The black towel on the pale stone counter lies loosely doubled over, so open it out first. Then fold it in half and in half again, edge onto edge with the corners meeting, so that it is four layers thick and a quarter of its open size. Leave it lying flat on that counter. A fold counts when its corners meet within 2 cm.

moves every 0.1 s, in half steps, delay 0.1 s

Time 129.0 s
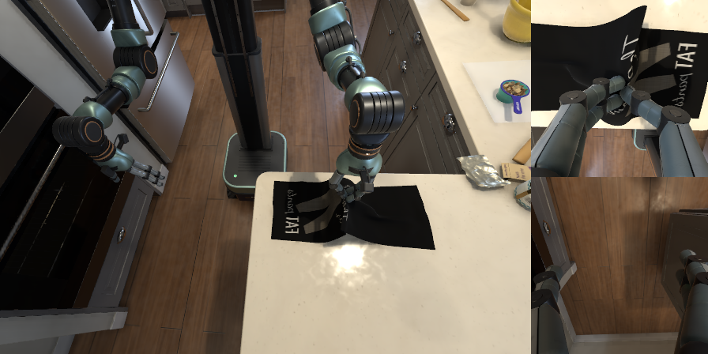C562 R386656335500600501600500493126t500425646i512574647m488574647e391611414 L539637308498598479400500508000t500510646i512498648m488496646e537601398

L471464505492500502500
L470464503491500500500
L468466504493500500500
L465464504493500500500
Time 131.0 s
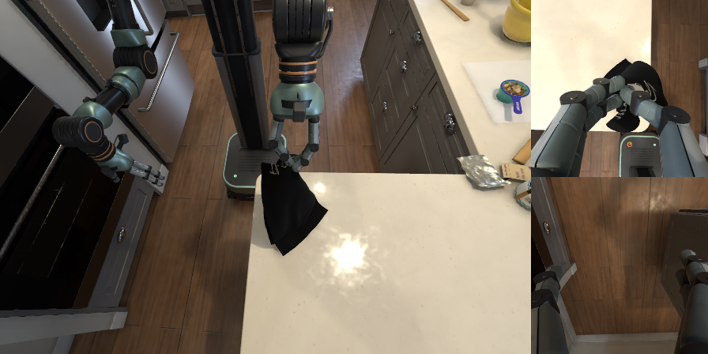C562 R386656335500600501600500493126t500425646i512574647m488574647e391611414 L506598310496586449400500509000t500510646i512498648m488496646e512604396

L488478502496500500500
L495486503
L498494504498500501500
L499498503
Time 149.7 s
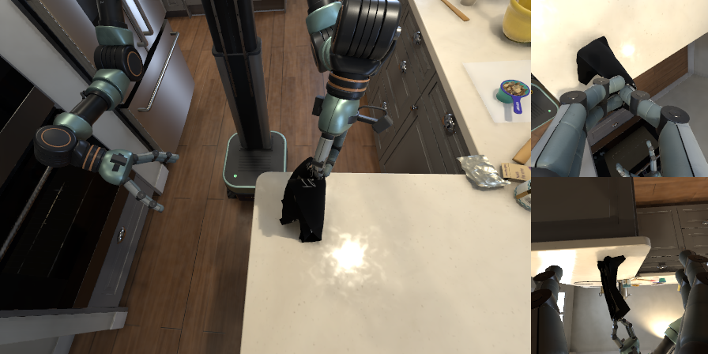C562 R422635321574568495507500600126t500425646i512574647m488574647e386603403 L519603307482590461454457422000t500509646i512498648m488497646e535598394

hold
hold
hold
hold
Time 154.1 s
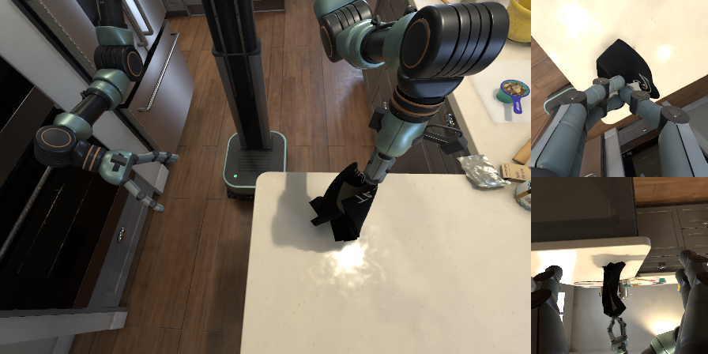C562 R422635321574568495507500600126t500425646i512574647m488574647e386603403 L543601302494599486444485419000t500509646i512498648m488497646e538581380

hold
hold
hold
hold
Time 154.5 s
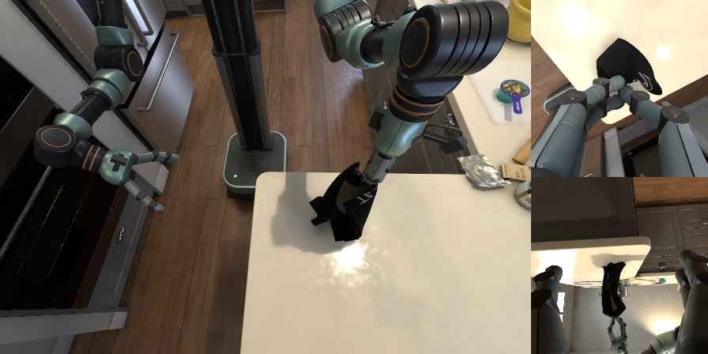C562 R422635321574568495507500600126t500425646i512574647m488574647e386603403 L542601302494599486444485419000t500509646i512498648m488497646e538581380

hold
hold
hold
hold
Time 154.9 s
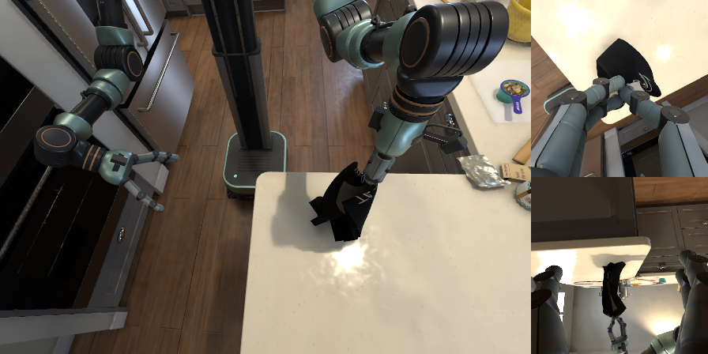C562 R422635321574568495507500600126t500425646i512574647m488574647e386603403 L542601302494599486444485419000t500509646i512498648m488497646e538581380

hold
hold
R492496507 L488494502496502500500
R483492510 L475490500491502500500
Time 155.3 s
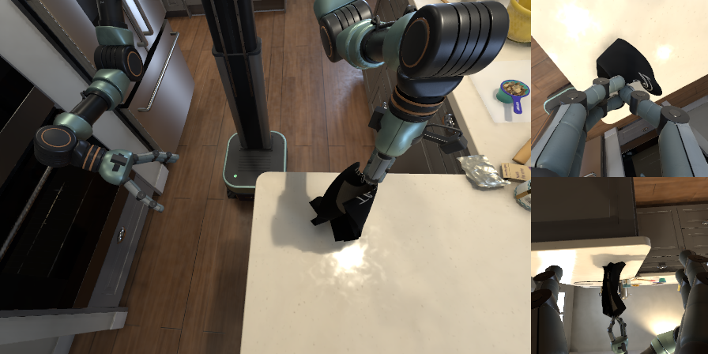C562 R422635321574568495507500600126t500425646i512574647m488574647e386603403 L542601302494599485443485419000t500509646i512498648m488497646e538581380

R476492514 L463486500485502502500
R469492515 L453482502480504502500
R464490518 L445482504478506501500
R463488519 L440486504479506503500
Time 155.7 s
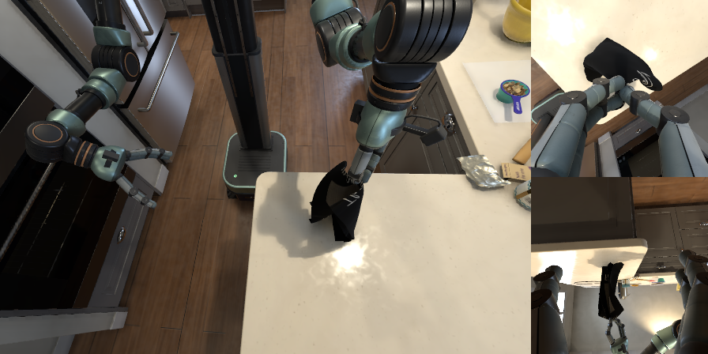C562 R416633323573568495507500600126t500425646i512574647m488574647e383604405 L534598301493596473441474423000t500509646i512498648m488497646e536585383

R461490520499500503500 L438490505482506505500
R462490517 L438494505488504507500
R463492516 L437498506492504509500
R464492518 L437500506494504510500
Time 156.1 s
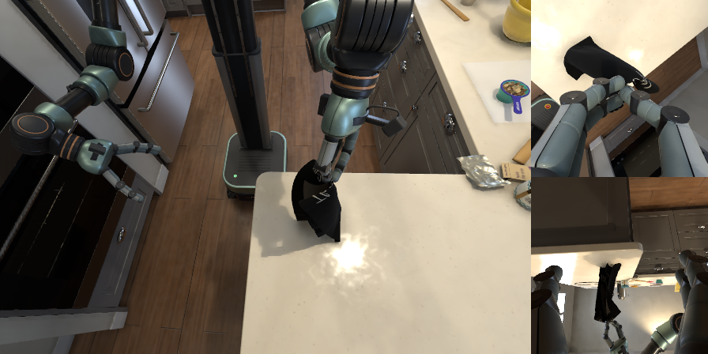C562 R408631327573569494507500600126t500425646i512574647m488574647e376605408 L520597301488592462440463429000t500509646i512498648m488497646e530592386

R463490519 L435498507494504510500
R463488519 L435498507494504510500
R465490520 L433498508494504510500
R469490518499500503500 L433498508494504510500
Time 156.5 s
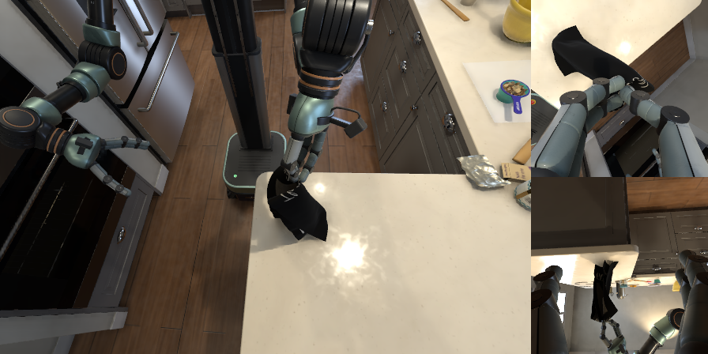C562 R400630331573569495507500600126t500425646i512574647m488574647e370605411 L505597302480589459441455433000t500509646i512498648m488497646e522595387

R477492513 L433498508496504509500
R484496509 L434498505499504510500
R492496507 L432498506501506511500
R498498504 L433500508503506510500
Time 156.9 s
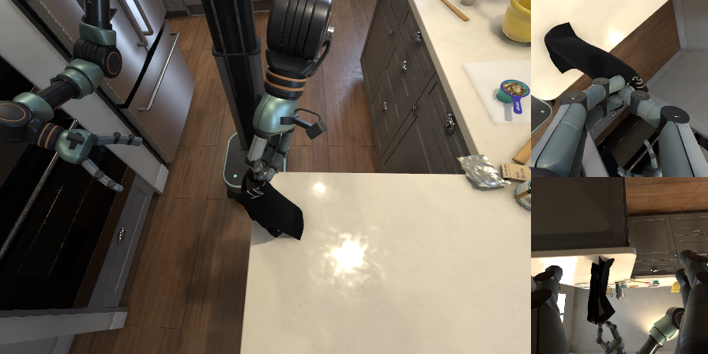C562 R395629333572569494507501600126t500425646i512574647m488574647e365604414 L490597303472586458443450435000t500509646i512498648m488497646e512598389

L429504508503506510500
L431504507503506510500
L436504509505506509500
L439506510505506509500
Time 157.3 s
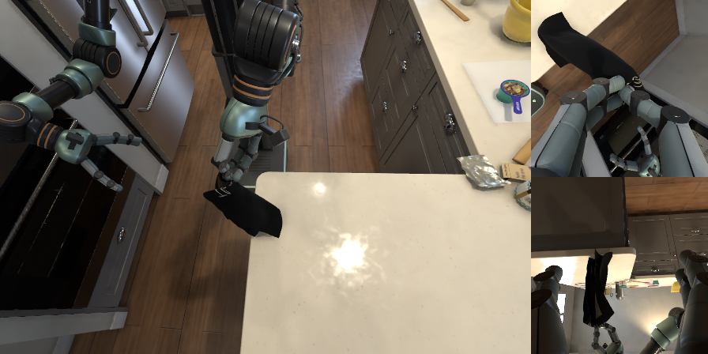C562 R395629333572569494507500600126t500425646i512574647m488574647e365604414 L474598305464585462443448437000t500509646i512498648m488497646e501597389

L445510508505506509500
L450518510508506507500
L454532512511506503500
L457546513512506500500
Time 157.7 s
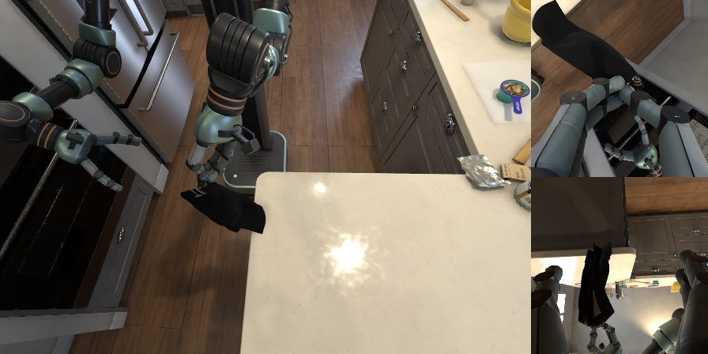C562 R395629333572569494507500600126t500425646i512574647m488574647e365604414 L462601307458585469443449436000t500509646i512498648m488497646e493596391

L467558514512506500500
L478564515513506499500
L491562512511504499500
L500558509510502497500
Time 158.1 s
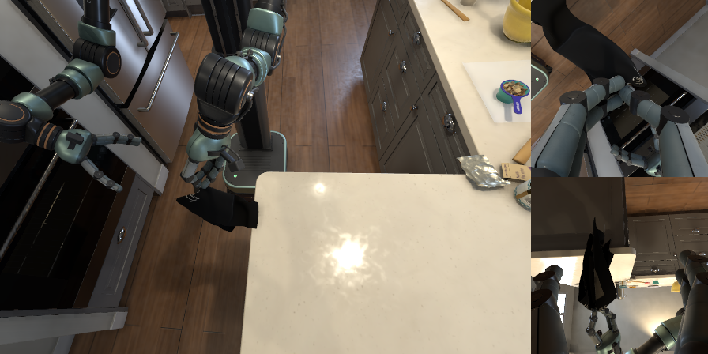C562 R394629333572569494507500600126t500425646i512574647m488574647e365604414 L455613309458588478440455434000t500509646i512498648m488497646e489597393

L505560509510502497500
L504562507508502498500
L502562508508502498500
L502564508510500497500
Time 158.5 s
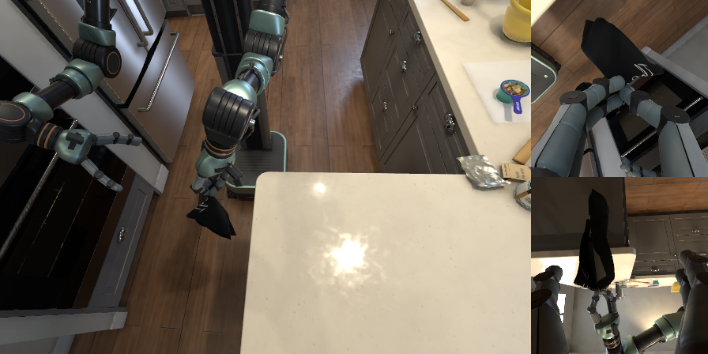C562 R395629333572569494507501600126t500425646i512574647m488574647e365604414 L455629311459590486438462432000t500509646i512498648m488497646e490599395

L504562507509500495500
L506562506508500493500
L508558507508498493500
L513552506505498493500t500492497i500508496
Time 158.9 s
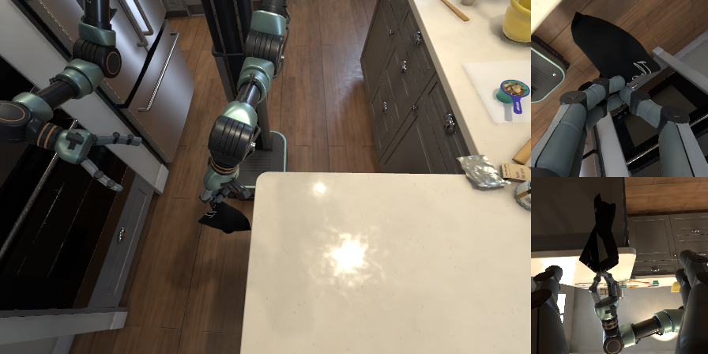C562 R395629333572569494507500600126t500425646i512574647m488574647e365604414 L455644312463593493436469430000t500509646i512498648m488497646e491599395

L512540505503498494500t500493497
L507528505504500495500
L506514503
hold
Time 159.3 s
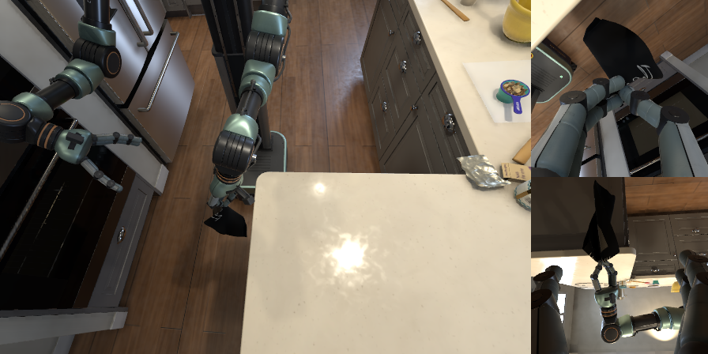C562 R395629333572569494507501600126t500425646i512574647m488574647e365604414 L457652313467594496435475428000t500509646i512498648m488497646e492599394

hold
hold
hold
hold
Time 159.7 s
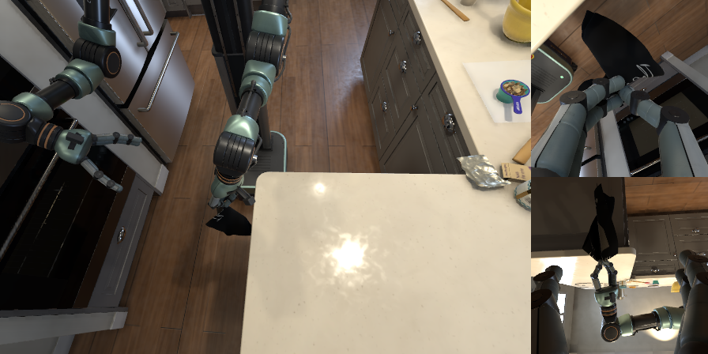C562 R395629333572569494507500600126t500425646i512574647m488574647e365604414 L458653313467594496435474428000t500509646i512498648m488497646e492599394

R503496505 L504496502
hold
R502496503
hold
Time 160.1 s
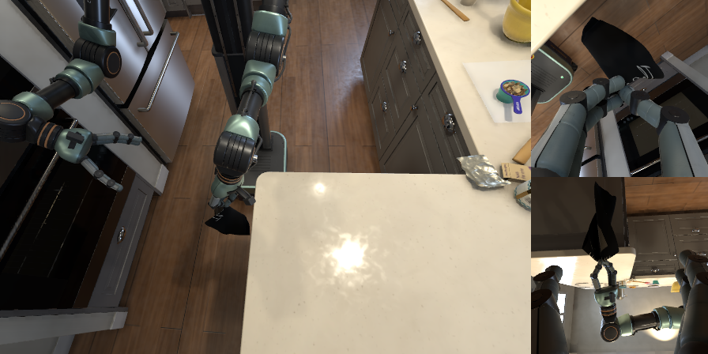C562 R395629333572569494507501600126t500425646i512574647m488574647e365605414 L458652313467594496435474428000t500509646i512498648m488497646e492599394

hold
hold
hold
hold
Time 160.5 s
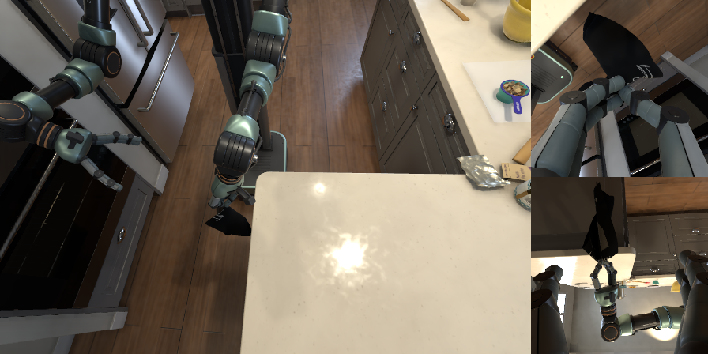C562 R395628333572569494507500600126t500425646i512574647m488574647e365605414 L458652313467594496435474428000t500509646i512498648m488497646e492599394

hold
hold
hold
hold
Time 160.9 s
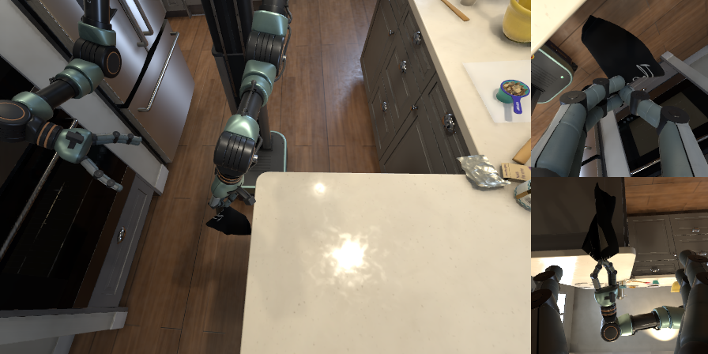C562 R395628333572569494507500600126t500425646i512574647m488574647e365604414 L458652313467594496435474428000t500509646i512498648m488497646e492599394

hold
hold
hold
hold
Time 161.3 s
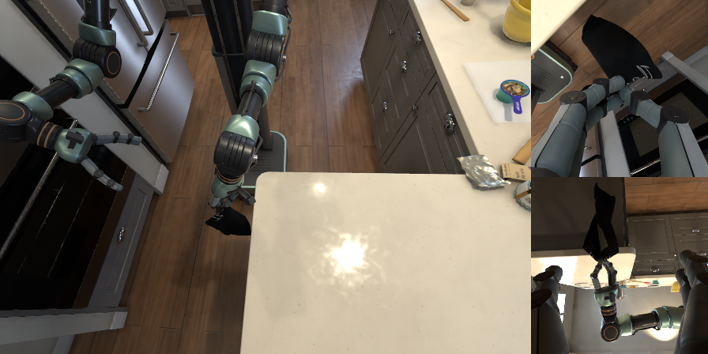C562 R395628333572569494507500600126t500425646i512574647m488574647e365604414 L458652313467594496435474428000t500509646i512498648m488497646e492599394

hold
hold
hold
hold
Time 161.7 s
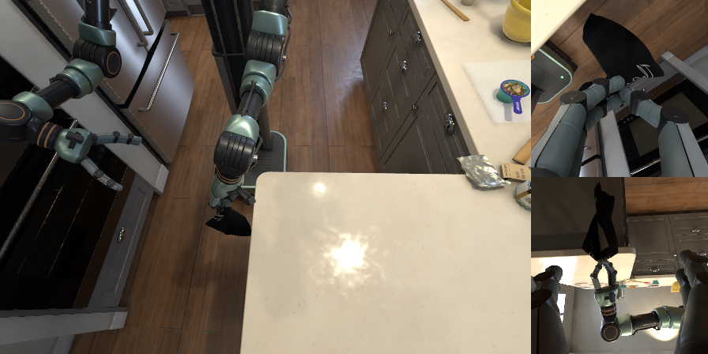C562 R395628333572569494507500600126t500425646i512574647m488574647e365605414 L458652313467594496435474428000t500509646i512498648m488497646e492599394

hold
hold
hold
hold
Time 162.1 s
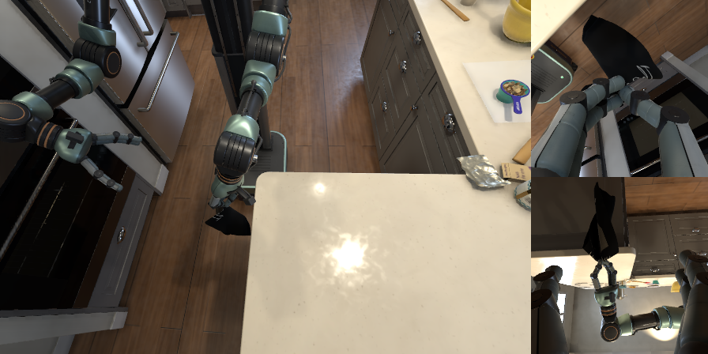C562 R395628333572569494507500600126t500425646i512574647m488574647e365605414 L458652313467594496435474428000t500509646i512498648m488497646e492599394

hold
hold
hold
hold
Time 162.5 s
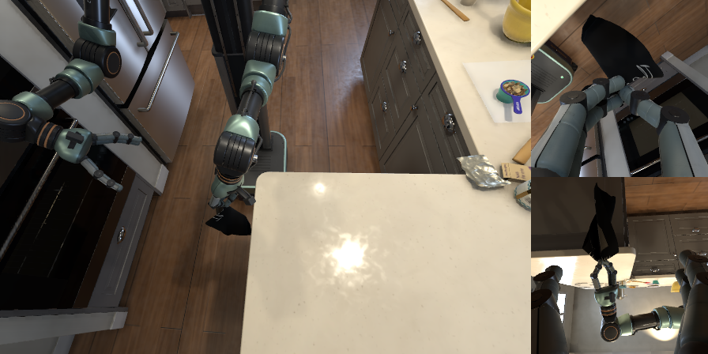C562 R395628333572569494507500600126t500425646i512574647m488574647e365605414 L458652313467594496435474428000t500509646i512498648m488497646e492599394

hold
hold
hold
hold
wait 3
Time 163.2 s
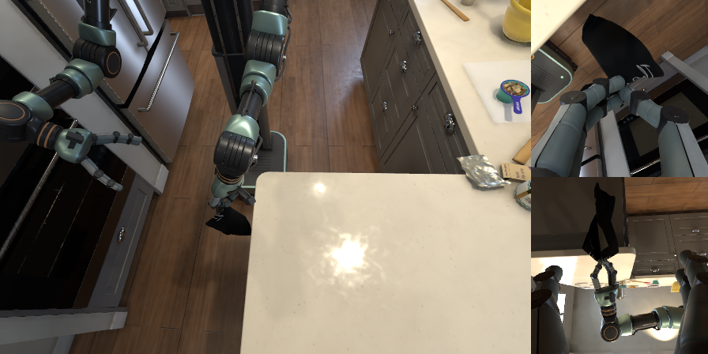C562 R395628333572569494507500600126t500425646i512574647m488574647e365605414 L458652313467594496435474428000t500509646i512498648m488497646e492599394

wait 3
L508498502500498500500
L514500501
L522500501
L528502500
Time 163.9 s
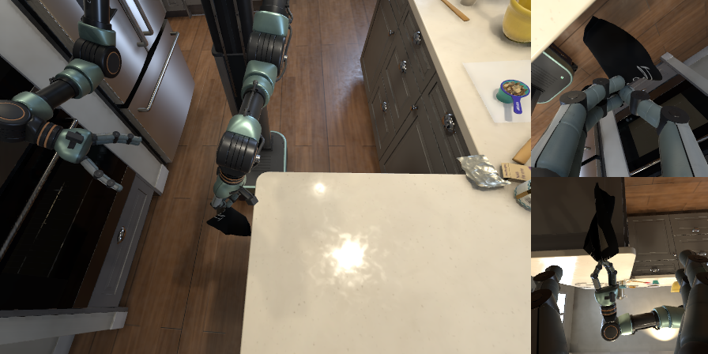C562 R395628333572569494507500600126t500425646i512574647m488574647e365605414 L460653312467594496436475428000t500509646i512498648m488497646e493599394

L530502499
L532504500500498500500
L532502500
L531502498
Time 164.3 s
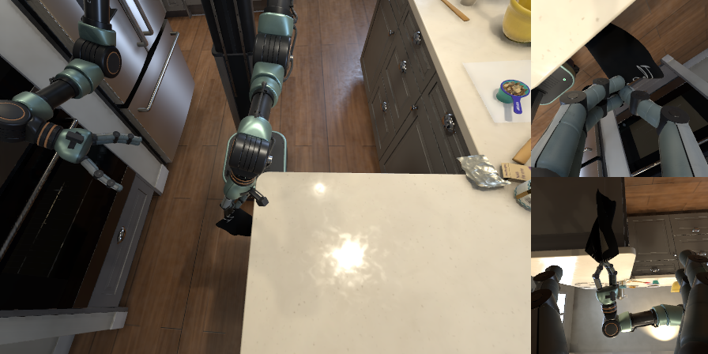C562 R395628333572569494507500600126t500425646i512574647m488574647e365605414 L466654312468595495436475427000t500509646i512498648m488497646e497600394

L531502498
L531500498500498500500
L532500500
L534500499
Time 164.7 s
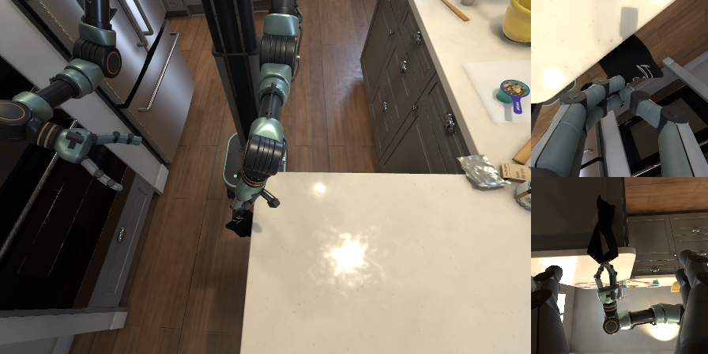C562 R395628333572569494507500600126t500425646i512574647m488574647e365605414 L473654311468594495437475426000t500509646i512498648m488497646e501601393

L531500498
L531500498500498500500
L532500500499498498500
L532500500
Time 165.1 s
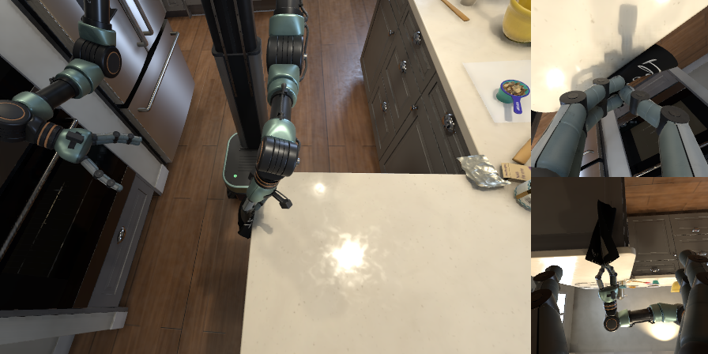C562 R395628333572569494507500600126t500425646i512574647m488574647e365605414 L480655310468595495438475426000t500509646i512498648m488497646e505601393

L532500500501500497500
L532498500
L532500500501498497500
L532500500500498496500
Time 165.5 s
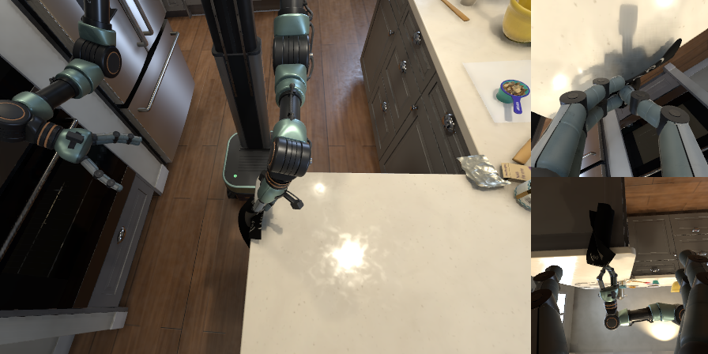C562 R395628333572569494507500600126t500425646i512574647m488574647e365605414 L487655309470595495437476426000t500509646i512498648m488497646e509601392

L529500502
L527500503
L522500501499500498500
L517500502
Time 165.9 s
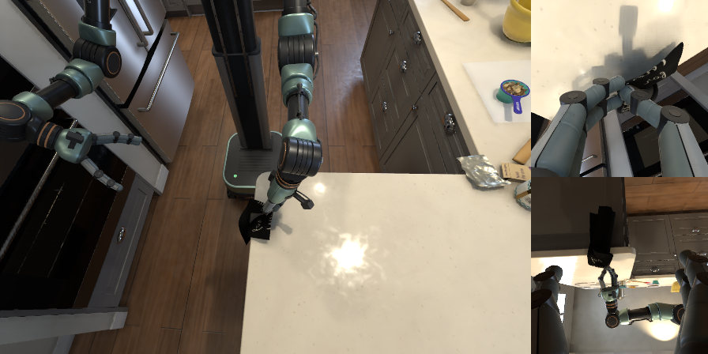C562 R395628333572569494507500600126t500425646i512574647m488574647e365605414 L493656309471596495438477425000t500509646i512498648m488497646e512601392

hold
hold
hold
hold
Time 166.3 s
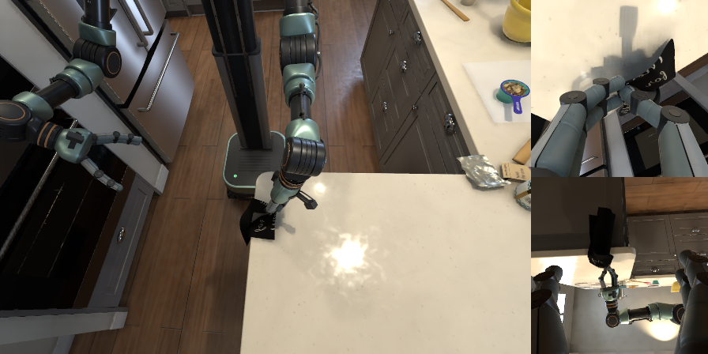C562 R395628333572569494507500600126t500425646i512574647m488574647e365605414 L494656309472596495437477425000t500509646i512498648m488497646e514601392

hold
hold
hold
hold
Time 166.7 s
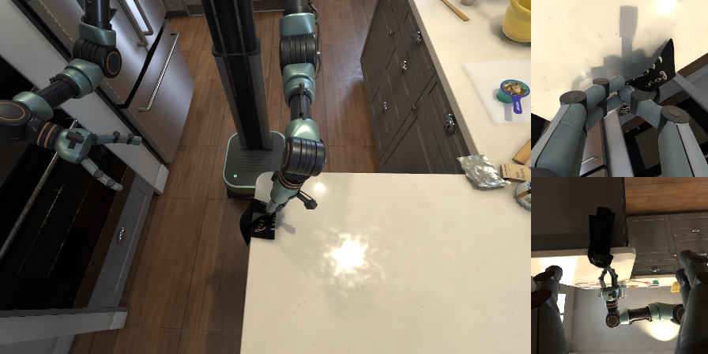C562 R395628333572569494507500600126t500425646i512574647m488574647e365605414 L494656309472596495437477425000t500509646i512498648m488497646e513601392

hold
hold
hold
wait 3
L501498502500504500500
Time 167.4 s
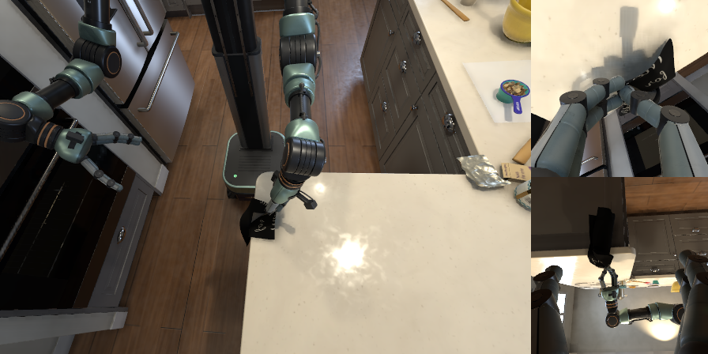C562 R395628333572569494507500600126t500425646i512574647m488574647e365605414 L494656309472596495437477425000t500509646i512498648m488497646e513601392

L503498501499510498500
L503498501498514497500
L501498502496518498500
L501498502495522496500
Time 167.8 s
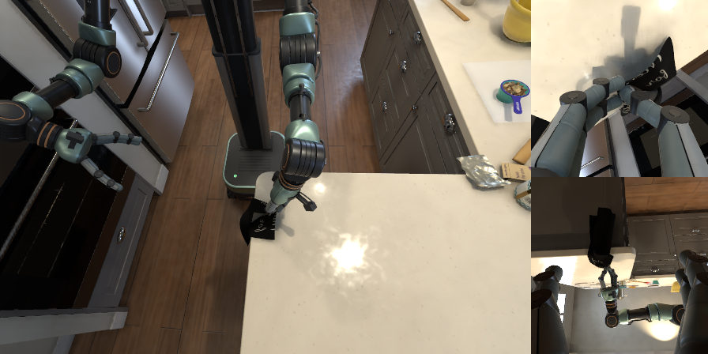C562 R395628333572569494507500600126t500425646i512574647m488574647e365605414 L494656309473596496434478429000t500509646i512498648m488497646e513600391

L501498502497524495500
L501500502497524495500
L501500502495524496500
L501500502496524498500
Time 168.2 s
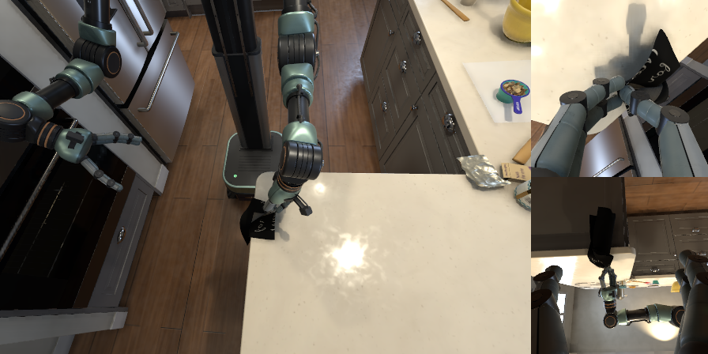C562 R395628333572569494507500600126t500425646i512574647m488574647e365605414 L495656308475597498420479443000t500509646i512498648m488497646e512599390

L501498502496524498500
L501498502495524496500
L501498502497524495500
L501498502497524495500
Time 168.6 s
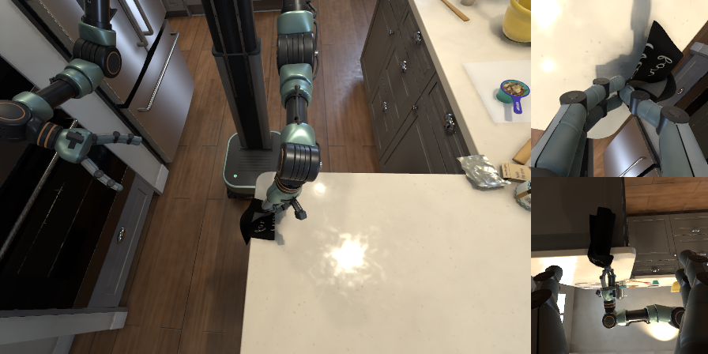C562 R395628333572569494507500600126t500425646i512574647m488574647e365605414 L495657308478597499411479460000t500509646i512498648m488497646e511598389

L501498502495526496500
L502498503495524496500
L504498502495524496500
L504498502497524495500
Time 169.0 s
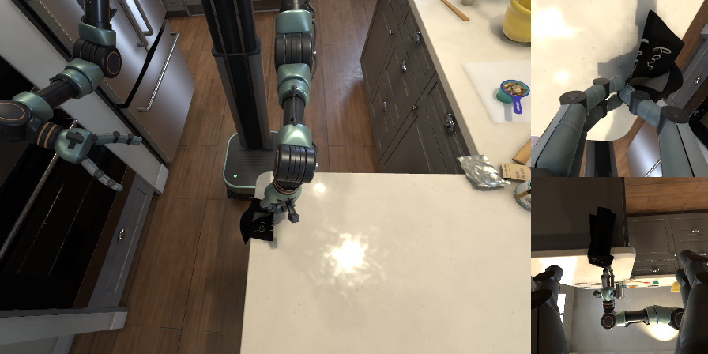C562 R395628333572569494507500600126t500425646i512574647m488574647e365605414 L495657308481598500404482478000t500509645i512498648m488497646e510597388

L501498502497524495500
L501498502496524498500
L501498502496520498500
L501498502496516498500
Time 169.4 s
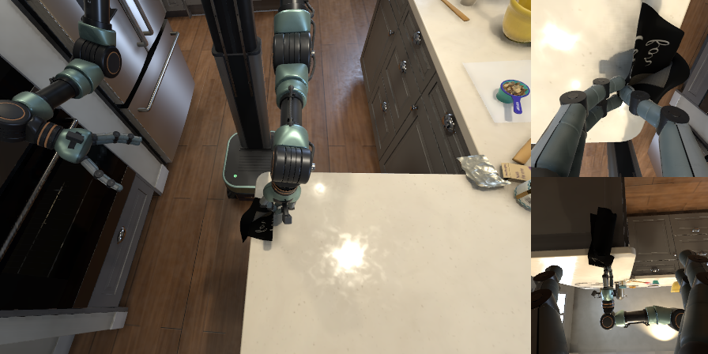C562 R395628333572569494507500600126t500425646i512574647m488574647e365605414 L495657308484599501401484497000t500509645i512498648m488497646e509596388

L501498502499512498500
L502498503499506498500
hold
hold
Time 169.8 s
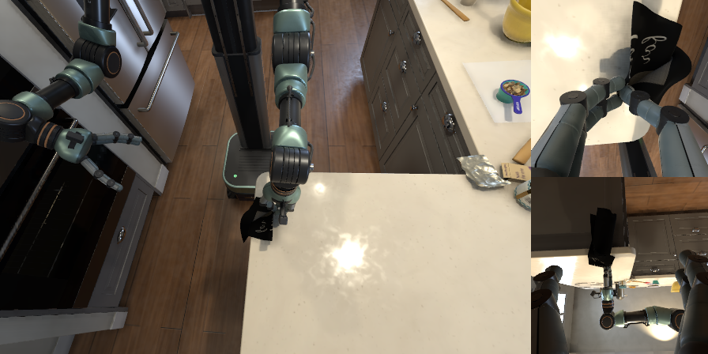C562 R395628333572569494507500600126t500425646i512574647m488574647e365605414 L495657308486599501401486506000t500509645i512498648m488496646e509596387

hold
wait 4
R514504497504500495500
R527510491508502493500 L503498505
R540514486510506490500 L505498504500498500500
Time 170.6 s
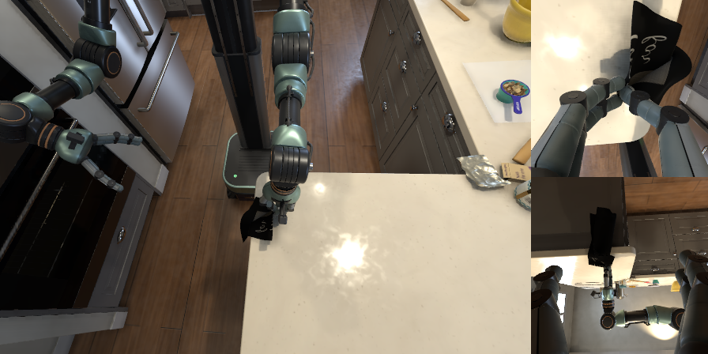C562 R396629333573568495507499600126t500425646i512574647m488574647e366604413 L495657308486599501401486506000t500509645i512498648m488496646e509596388

R552518482513508486500 L506500506
R562522483516508484500 L507500508501498502500
R567522485517506486500 L508500509501496502500
R570522490517504486500 L507498508500496500500
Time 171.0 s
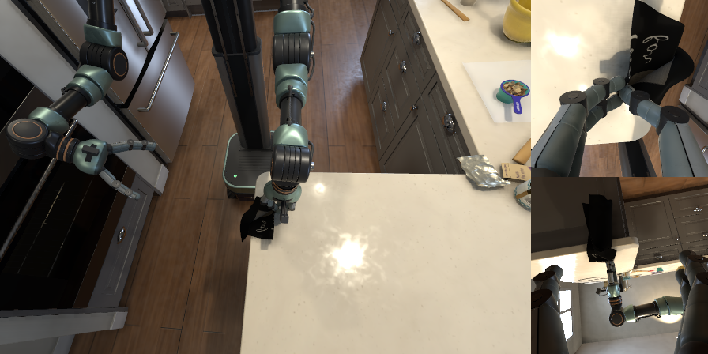C562 R407633329579561498512488599126t500425646i512574647m488574647e373604409 L496657309486599501401486505000t500509645i512498648m488496646e509597388

R571522496516504488500 L507500508
R570520497517504490500 L507500508502498499500
R571518499517502490500 L505498509502496499500
R573518500517502490500 L507496508500496500500
